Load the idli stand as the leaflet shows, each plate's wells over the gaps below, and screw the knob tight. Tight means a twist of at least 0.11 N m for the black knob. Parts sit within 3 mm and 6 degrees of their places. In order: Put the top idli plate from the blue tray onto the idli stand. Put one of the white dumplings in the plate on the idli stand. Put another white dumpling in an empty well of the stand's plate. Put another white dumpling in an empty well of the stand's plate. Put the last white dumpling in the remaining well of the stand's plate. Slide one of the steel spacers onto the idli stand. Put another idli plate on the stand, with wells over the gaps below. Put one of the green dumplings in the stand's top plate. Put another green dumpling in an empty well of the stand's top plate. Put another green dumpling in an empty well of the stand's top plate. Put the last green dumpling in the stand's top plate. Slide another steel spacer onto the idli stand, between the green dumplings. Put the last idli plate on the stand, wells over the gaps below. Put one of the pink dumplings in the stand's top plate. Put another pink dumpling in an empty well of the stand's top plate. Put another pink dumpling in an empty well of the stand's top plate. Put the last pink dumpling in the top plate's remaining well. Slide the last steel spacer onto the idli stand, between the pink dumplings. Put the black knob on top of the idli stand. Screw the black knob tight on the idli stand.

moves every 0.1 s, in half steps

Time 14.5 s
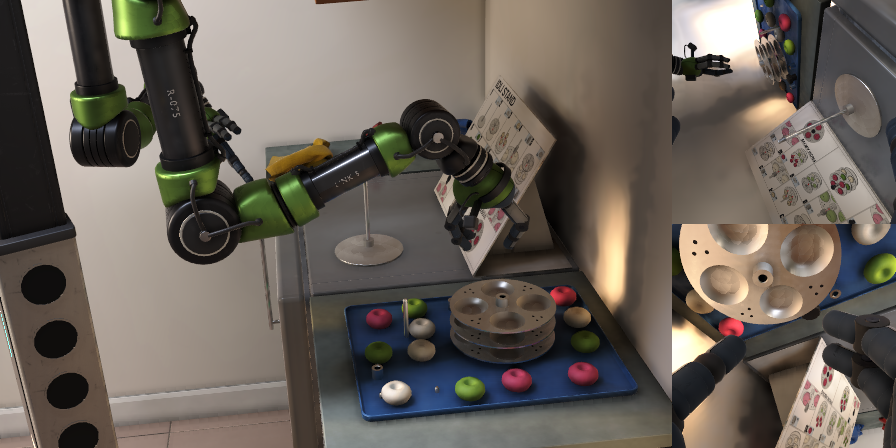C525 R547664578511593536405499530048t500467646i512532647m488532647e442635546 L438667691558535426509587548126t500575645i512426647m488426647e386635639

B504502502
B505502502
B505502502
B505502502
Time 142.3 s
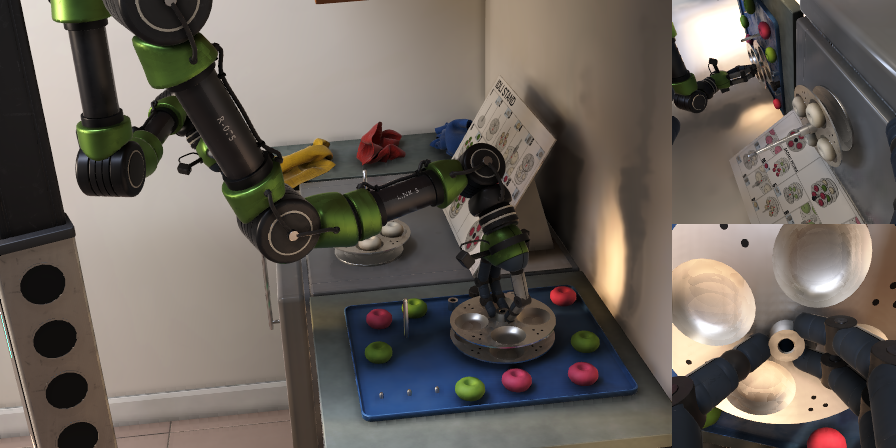C525 R554699582500600500450500586012t500484645i512515647m488512646e467644560 L437682691558535426509587548126t500575645i512426647m488426647e386650639

R498486499
R498480496
R498474496
R497468498
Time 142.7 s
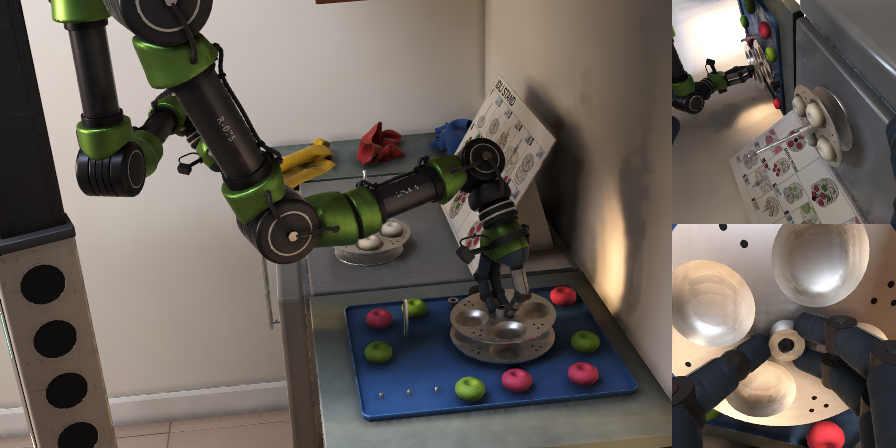C525 R554696582500600500450500586012t500484645i512515647m488512646e467644560 L437682691558535426509587548126t500575645i512426647m488426647e386650639

R497466498i500494498
R498468499t500506498i500494497m500495498
R499476497t500507498i500493497m500494498
hold
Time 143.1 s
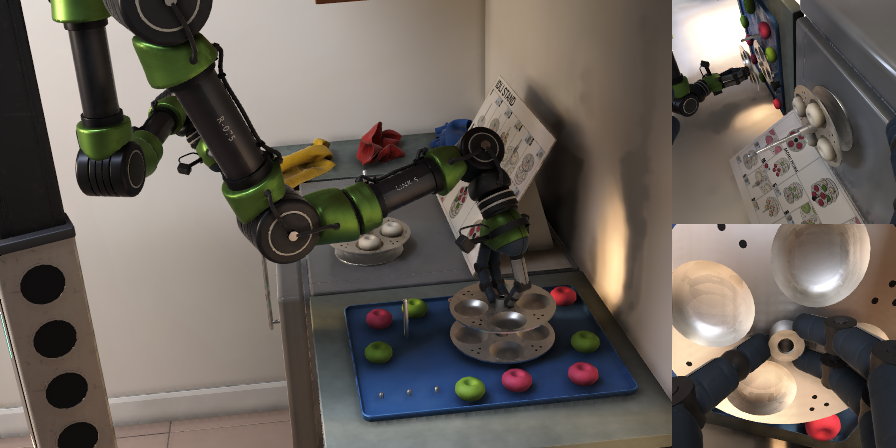C525 R553692582500600500450500586012t500484645i512514646m488512646e467644560 L437682691558535426509587548126t500575645i512426647m488426647e386650639

hold
hold
hold
R497492501500498500500
R496484502500496500500
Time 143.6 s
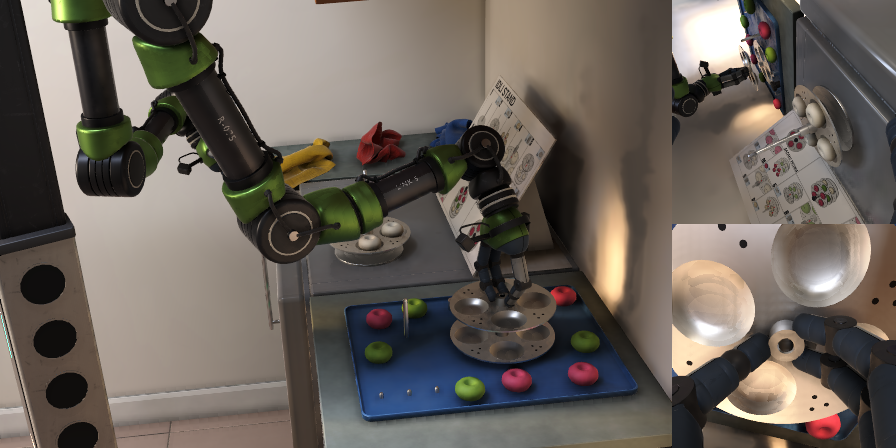C525 R553691582500600500449500586011t500484645i512514646m488512646e467644560 L437682691558535426509587548126t500575645i512426647m488426647e386650639

R493474508500492500500
R488464512500490500500
R482458522500486500500
R476454532500482500500
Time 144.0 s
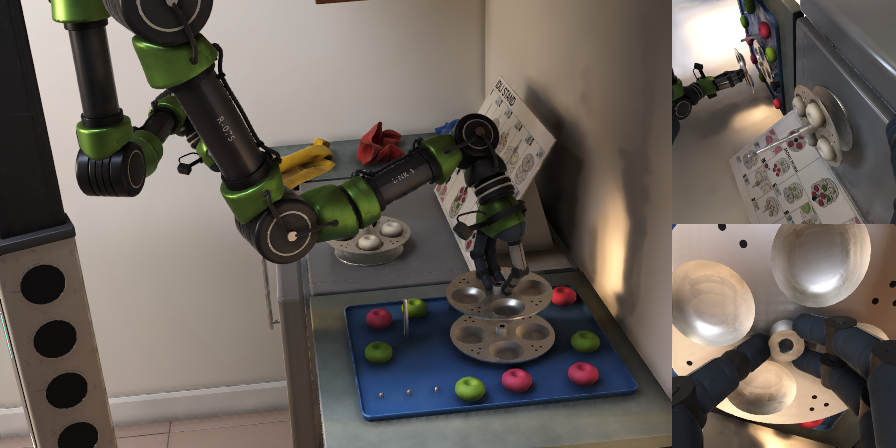C525 R552686584500600500445500583011t500484645i512514646m488512646e466644560 L437682691558535426509587548126t500575645i512426647m488426647e386650639

R473456542500480500500
R469458549500478500500
R463460557502478501500
R457462565502474501500
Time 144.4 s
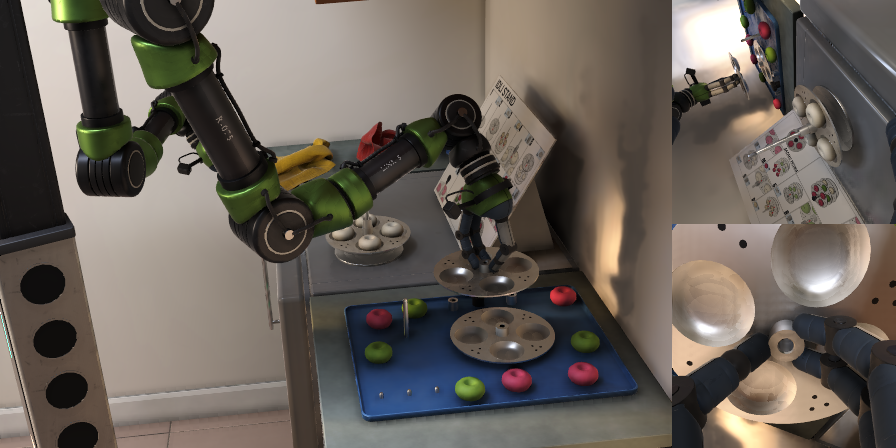C525 R547680592500600500435500576011t500484645i512514646m488512646e464644561 L437682691558535426509587548126t500575645i512426647m488426647e386650639

R451462575502472501500
R446462582499470502500
R445460588499468502500
R443460592499468502500
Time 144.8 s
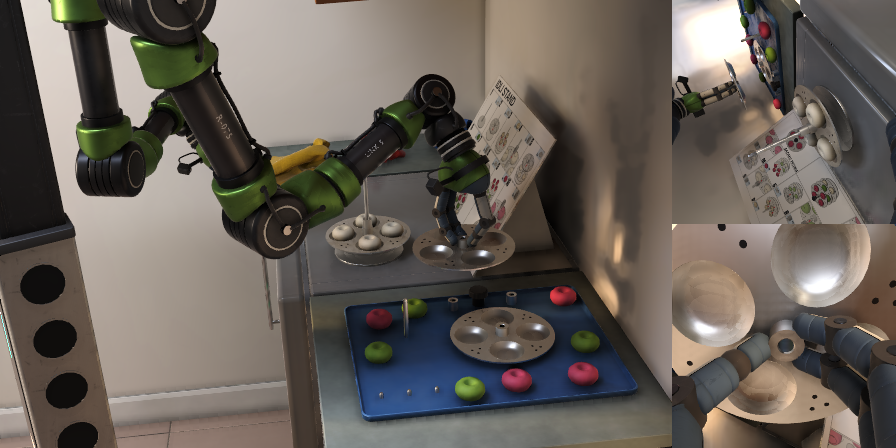C525 R539674605500600499424500565011t500484645i512514646m488512646e462644565 L437682691558535426509587548126t500575645i512426647m488426647e386650639

R443460592502468501500
R441460591502468501500
R441460591502466501500
R441460591501466503500
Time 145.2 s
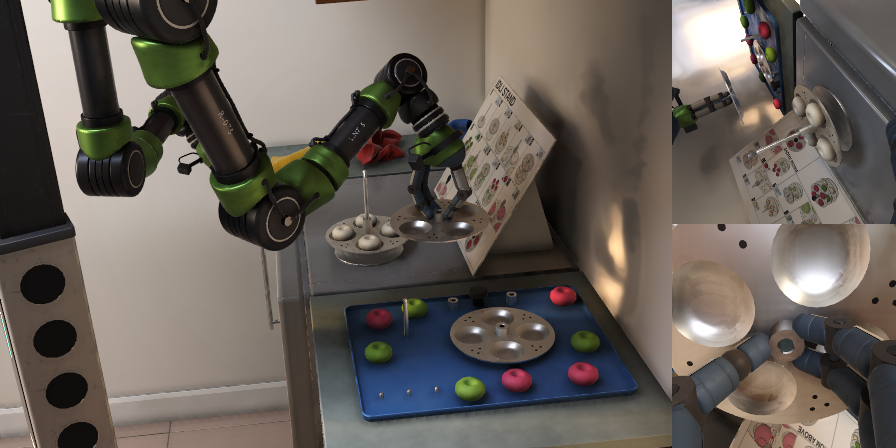C525 R530668620499600499413500550011t500484645i512514646m488512646e460644569 L437682691558535426509587548126t500575645i512426647m488426647e386650639

R441460591501468503500
R441460591501470503500
R444464590502472501500
R444468590500474500500
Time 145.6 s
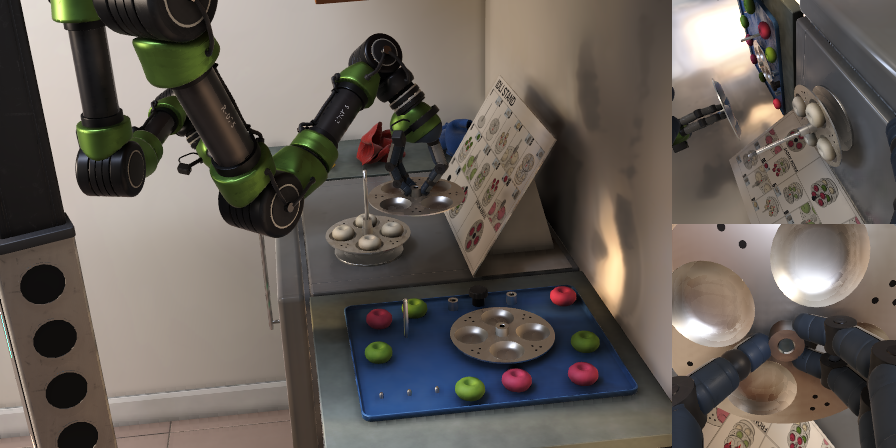C525 R522662634499600499406499535011t500484645i512514646m488512646e459642576 L437682691558535426509587548126t500575645i512426647m488426647e386650639

R446474591500480500500
R445480593502484501500
R446486594502490501500
R447490592
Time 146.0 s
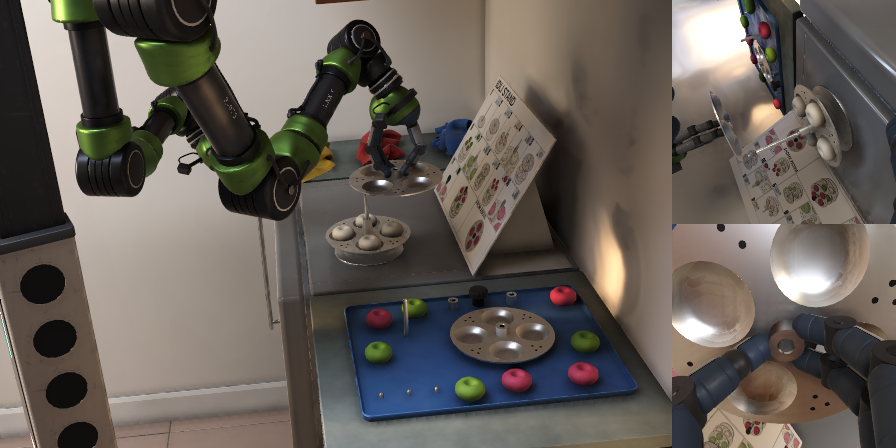C525 R513660649499600499404499527011t500484645i512514646m488512646e459639584 L437682691558535426509587548126t500575645i512426647m488426647e386650639

R450494589
R454496582
R460496571
R466498561
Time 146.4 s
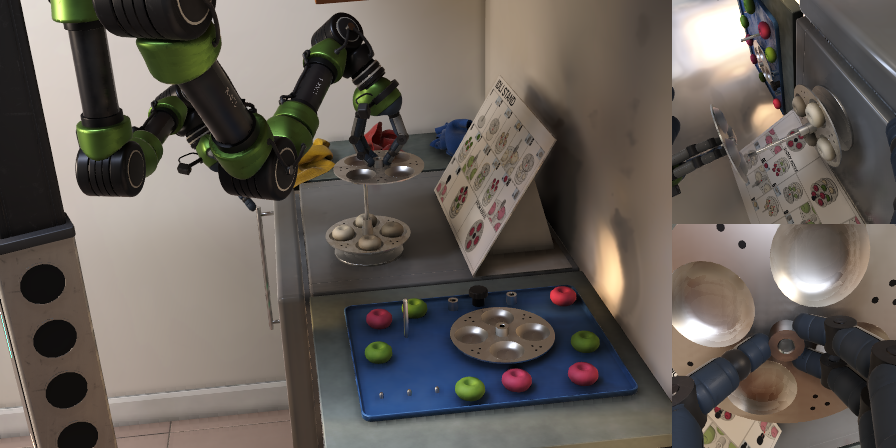C525 R506659662499600499404499527011t500484645i512514646m488512646e458635592 L437682691558535426509587548126t500575645i512426647m488426647e386650639

R472498551
R475500546
R476504540
R477506538
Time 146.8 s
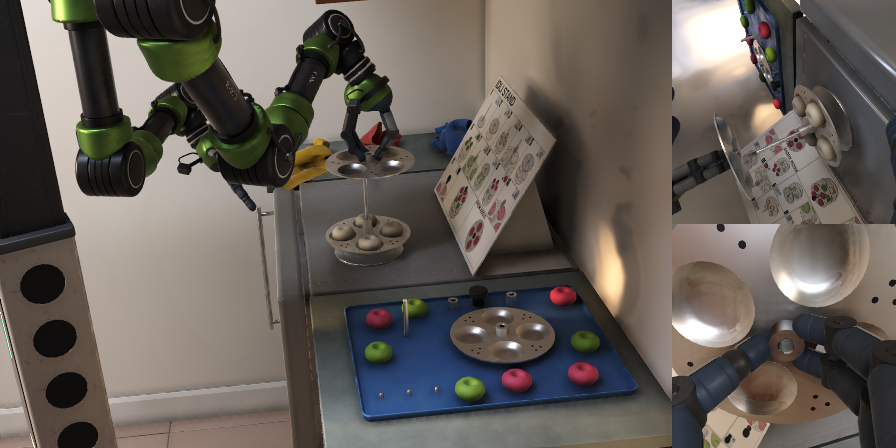C525 R503660670499600499404499527011t500484645i512514646m488512646e457631598 L437682691558535426509587548126t500575645i512426647m488426647e386650639

R483506529
R487504522
R491502511
hold
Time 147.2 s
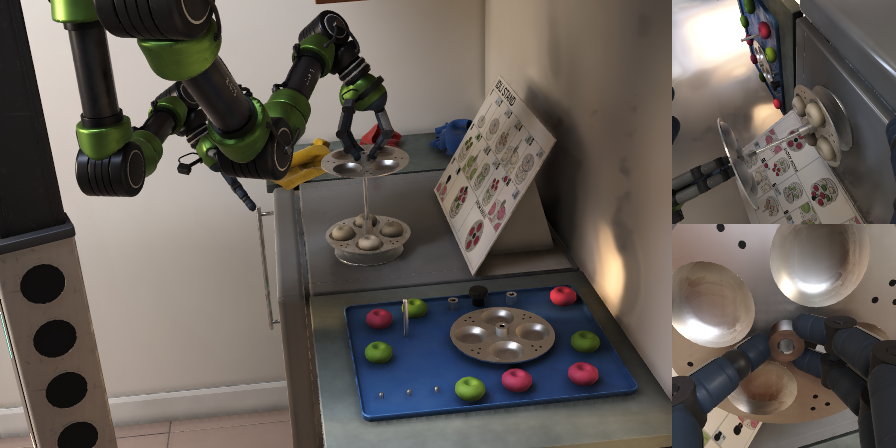C525 R501661674498600499404499527011t500484645i512514646m488512646e456629600 L437682691558535426509587548126t500575645i512426647m488426647e386650639

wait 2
R499498497
hold
R499500497
R498502496500502500500
R496506495
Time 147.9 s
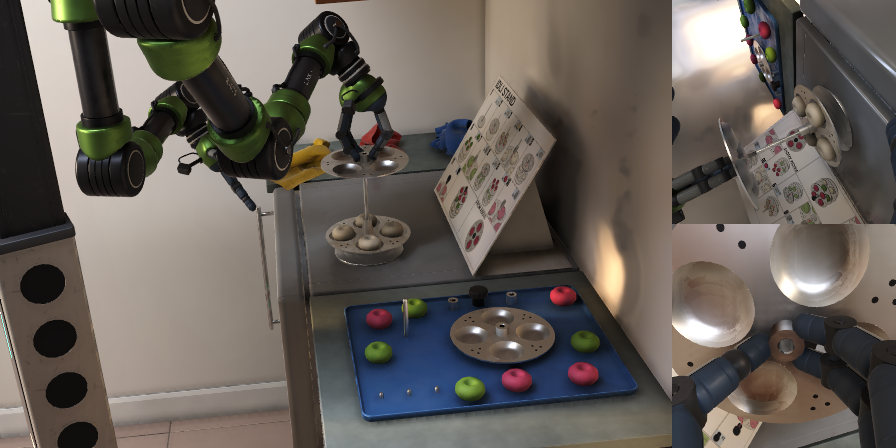C525 R500662674498600499404499527011t500484645i512514646m488512646e456629600 L437682691558535426509587548126t500575645i512426647m488426647e386650639

R495508497
R497510498
R499510497
R499510497
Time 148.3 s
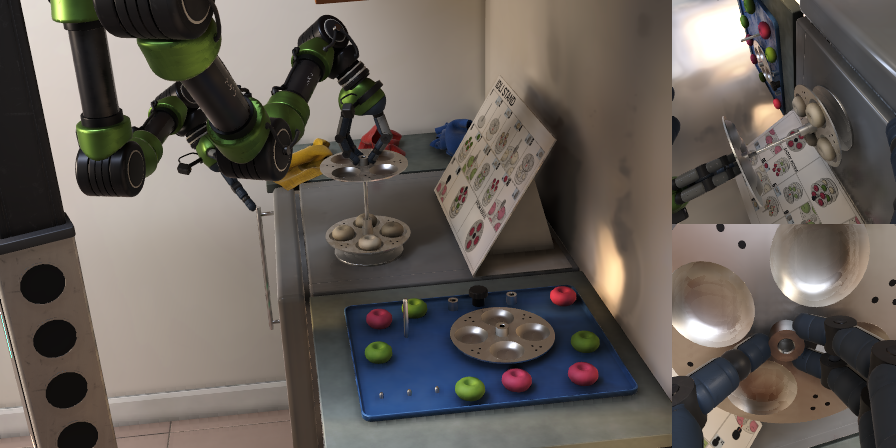C525 R500663674498600499404499527011t500484645i512514646m488512646e456630600 L437682691558535426509587548126t500575645i512426647m488426647e386650639

R499510497
R499512497
R499512497t500506498i500492497m500495498
R499514497
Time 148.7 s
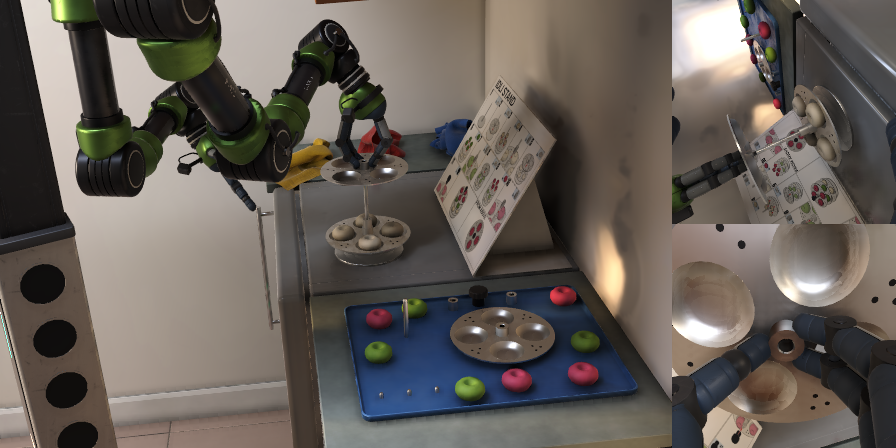C525 R500666674498600499404499528011t500484645i512514646m488512646e456630600 L437682691558535426509587548126t500575645i512426647m488426647e386650639

R499512497
R499514497
R499514497
R498514496
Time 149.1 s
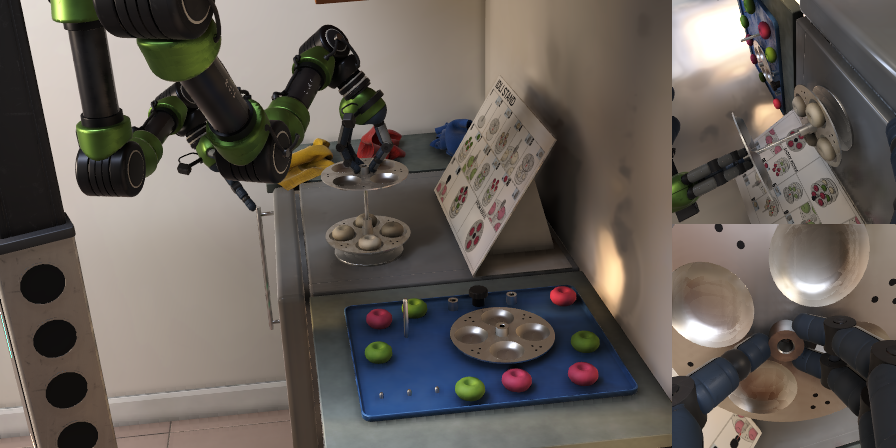C525 R500668674498600499404499528011t500484645i512514646m488512646e456630599 L437682691558535426509587548126t500575645i512426647m488426647e386650639

R499514497
R499514497
R499514497
R499514497
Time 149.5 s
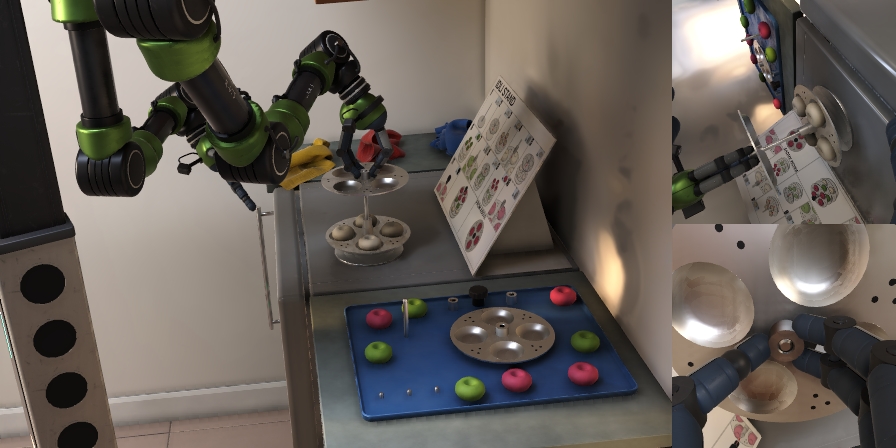C525 R500671674498600499404499528011t500484645i512514646m488512646e456631599 L437682691558535426509587548126t500575645i512426647m488426647e386650639

R499514497
R499514497
R499514497
R499514497
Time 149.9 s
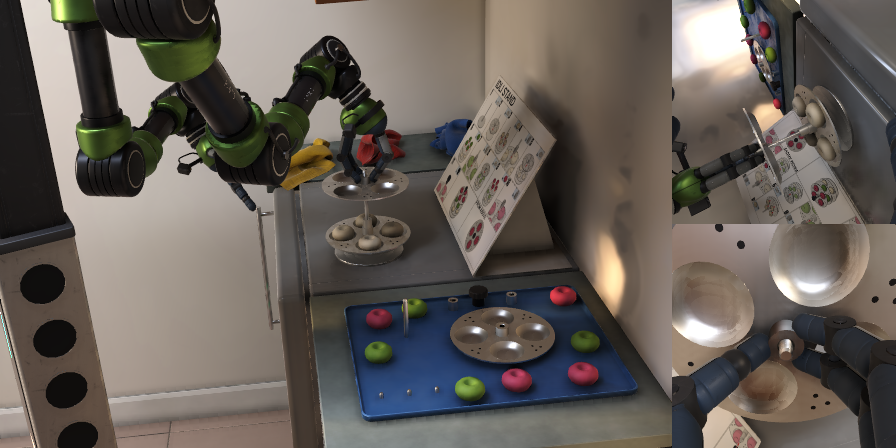C525 R500673674498600499404499527011t500484645i512514646m488512646e456631599 L437682691558535426509587548126t500575645i512426647m488426647e386650639

R499514497
R498514496
R498514496
R498514496
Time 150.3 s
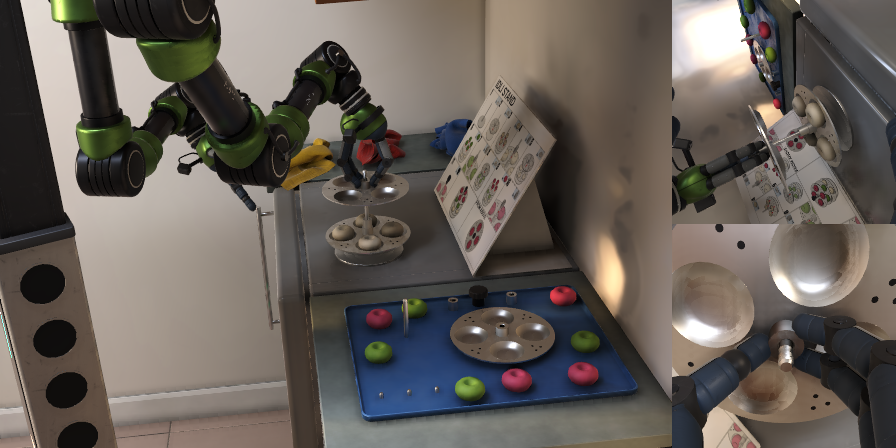C525 R500676674498600499404499528011t500484645i512514646m488512646e455631598 L437682691558535426509587548126t500575645i512426647m488426647e386650639

R498514496
R498514496
R499514497
R499514497
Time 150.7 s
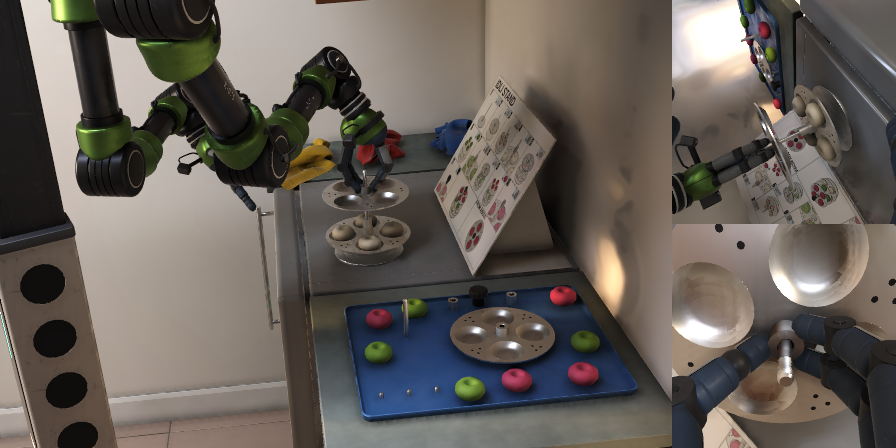C525 R500678674498600499404499528011t500484645i512514646m488511646e455632598 L437682691558535426509587548126t500575645i512426647m488426647e386650639

R499512497
R499512497
R498512496
R498514496
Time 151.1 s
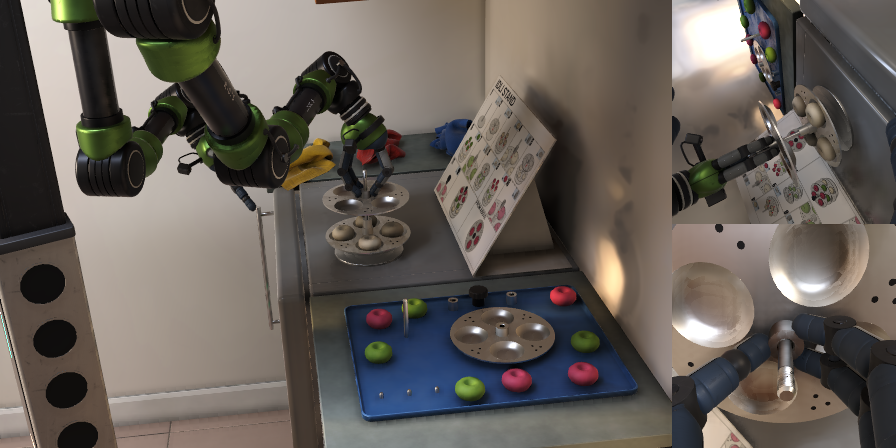C525 R500681674498600499404499528011t500484645i512514646m488511646e455632598 L437682691558535426509587548126t500575645i512426647m488426647e386650639

R498514496
R499514497
R499512497
R499512497
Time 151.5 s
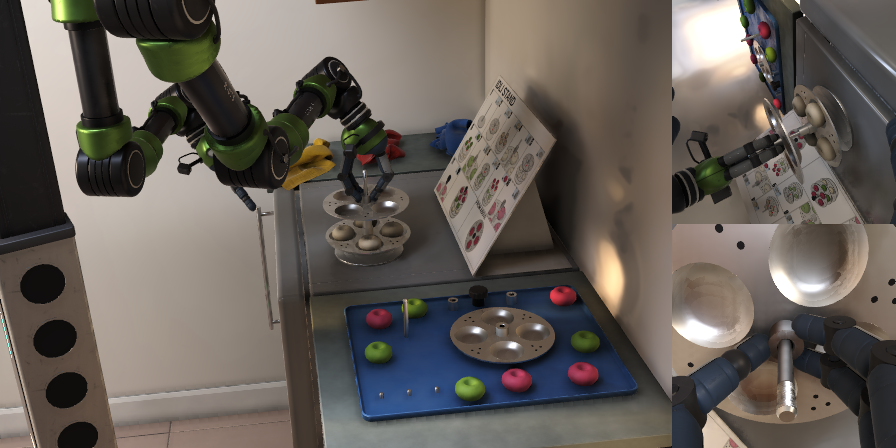C525 R500683674498600499404499528011t500484645i512513646m488511646e455632597 L437682691558535426509587548126t500575645i512426647m488426647e386650639

R499512497
R499512497
R499512497
R499512497
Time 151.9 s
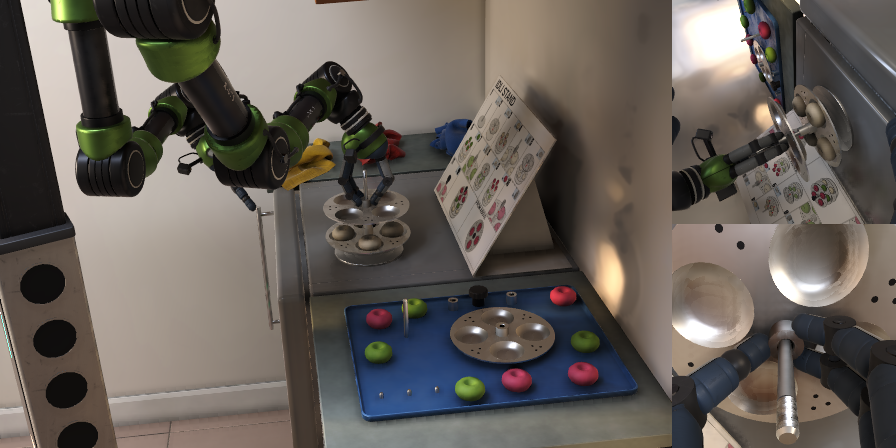C525 R500686674498600499404499527011t500484645i512513646m488511646e455632597 L437682691558535426509587548126t500575645i512426647m488426647e386650639

R499514497
R499514497
R499512497
R499510497
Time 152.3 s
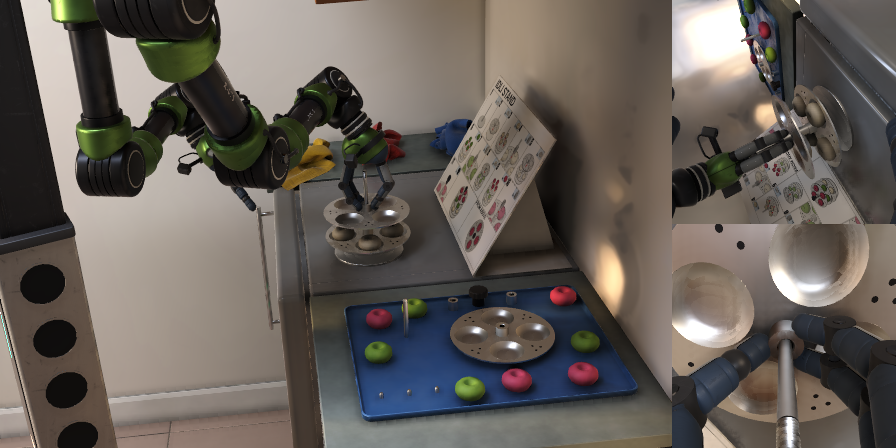C525 R500688674498600499404499528011t500484645i512513646m488511646e455632597 L437682691558535426509587548126t500575645i512426647m488426647e386650639

R499508497
R498506496
R498504496
R499504497
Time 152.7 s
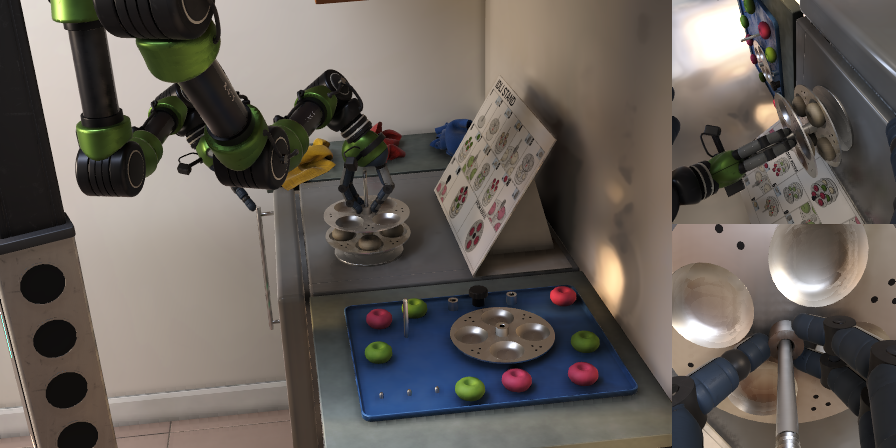C525 R500689674498600499404499528011t500484645i512513646m488511646e455632597 L437682691558535426509587548126t500575645i512426647m488426647e386650639

R499504497
R499504497
R499498497
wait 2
R499498497
hold
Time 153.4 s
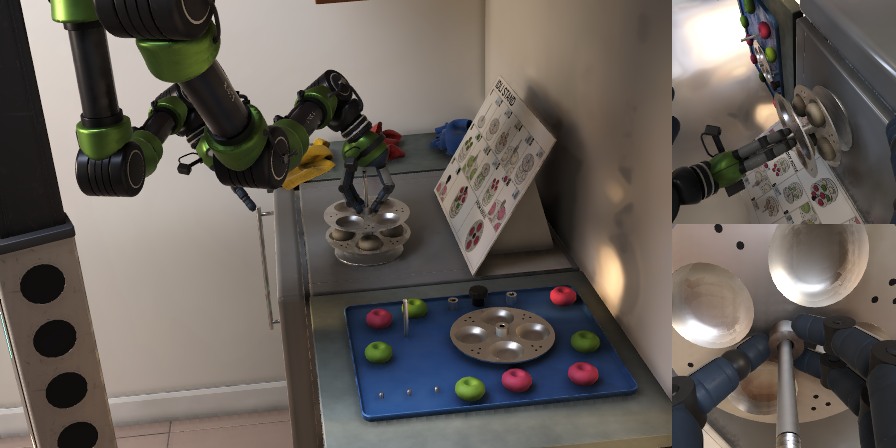C525 R500689674498600499404499528011t500484645i512513646m488511646e455632597 L437682691558535426509587548126t500575645i512426647m488426647e386650639

hold
Rt500504498i500495498m500498499
Rt500501500i500499500m500499500
Rt500499500i500501500m500501500
Rt500498500i500503500m500502500
R499498497t500497500i500504500m500504500
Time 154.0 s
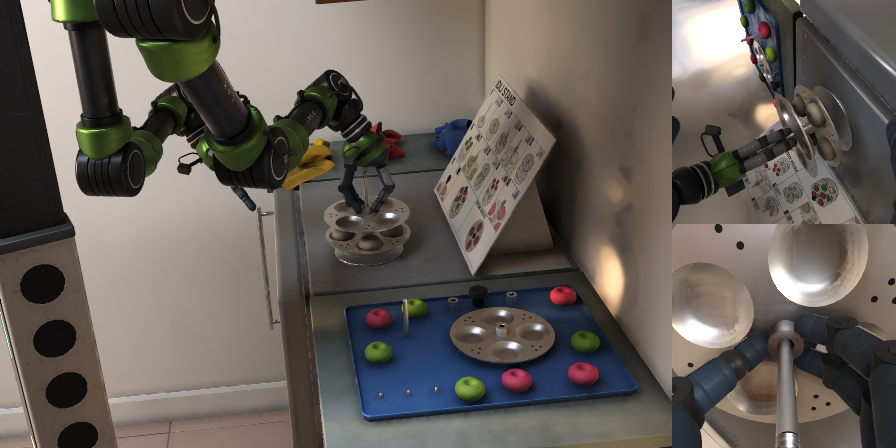C525 R500689674498600499404499528015t500482645i512515646m488513646e455632597 L437682691558535426509587548126t500575645i512426647m488426647e386650639

Rt500495500i500506500m500508500
Rt500491500i500509500m500513500
Rt500493500m500510500
Rt500496500
